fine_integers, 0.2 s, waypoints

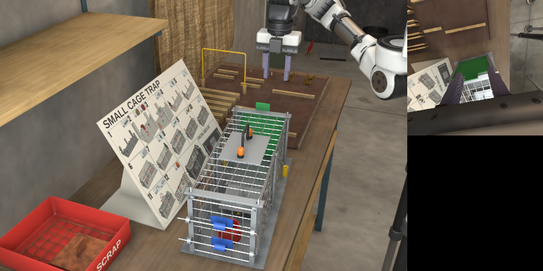R 545 114 248, 0 1 -100, -100 -5 0, 46. Base. Camera 265 1237 732, 35 -78 -51, -92 -40 -2
54504,11446,24847,-22716,21594,56,4597,0,0,0

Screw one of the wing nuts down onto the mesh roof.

54655,6233,23555,-22738,21651,42,4597,5,10,1
